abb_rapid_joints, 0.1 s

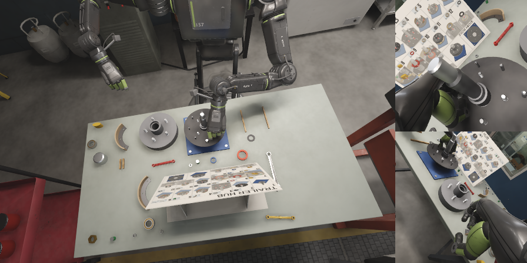R joints 84 109 -90 122 108 -51 -34, 321 -404 1013, 1 -1 -100, 77 64 0, 15, tips 17 26 106, 17 68 108, 6 44 74, -10 40 66, -21 39 60. L joints 49 19 -61 104 21 -88 60, 499 19 923, 1 -3 -100, -100 8 -1, 5, tips 18 -33 105, 18 -61 107, 6 -43 73, -9 -40 64, -22 -39 58. Torso joints 473. Base. Camera 857 77 1761, -39 -14 -91, -9 99 -11
T_ROB_R: MoveAbsJ [83.6,108.6,-89.7,122.1,107.6,-51.0,-34.0], vmax, fine, tool0;
T_ROB_R: g_MoveTo 14.6;
T_ROB_R: Set_thumb [17.4,26.0,106.4];
T_ROB_R: Set_index [17.2,67.6,108.0];
T_ROB_R: Set_middle [6.3,43.7,73.9];
T_ROB_R: Set_ring [-10.0,40.3,65.9];
T_ROB_R: Set_little [-21.1,39.2,59.7];
T_ROB_L: MoveAbsJ [48.5,19.2,-61.4,103.9,20.8,-88.4,59.6], vmax, fine, tool0;
T_ROB_L: g_MoveTo 4.6;
T_ROB_L: Set_thumb [17.6,-32.5,105.2];
T_ROB_L: Set_index [18.1,-61.2,106.7];
T_ROB_L: Set_middle [6.5,-43.1,72.6];
T_ROB_L: Set_ring [-9.4,-40.2,64.4];
T_ROB_L: Set_little [-21.6,-39.3,58.3];
Set_torso [473.4];
Set_base [0.0,0.0,0.0];

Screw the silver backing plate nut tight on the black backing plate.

T_ROB_R: MoveAbsJ [83.6,108.5,-89.6,122.2,107.5,-51.0,-33.7], vmax, fine, tool0;
T_ROB_R: g_MoveTo 14.2;
T_ROB_R: Set_thumb [17.4,26.4,105.9];
T_ROB_R: Set_index [16.8,67.5,107.7];
T_ROB_R: Set_middle [6.3,43.4,73.8];
T_ROB_R: Set_ring [-10.1,40.3,65.7];
T_ROB_R: Set_little [-21.6,39.2,59.2];
T_ROB_L: MoveAbsJ [49.6,22.2,-61.4,103.7,27.4,-81.0,49.0], vmax, fine, tool0;
T_ROB_L: g_MoveTo 0.1;
T_ROB_L: Set_thumb [17.6,-34.5,106.2];
T_ROB_L: Set_index [18.1,-61.2,107.6];
T_ROB_L: Set_middle [6.5,-43.1,74.6];
T_ROB_L: Set_ring [-10.4,-40.2,66.4];
T_ROB_L: Set_little [-21.6,-39.3,59.3];
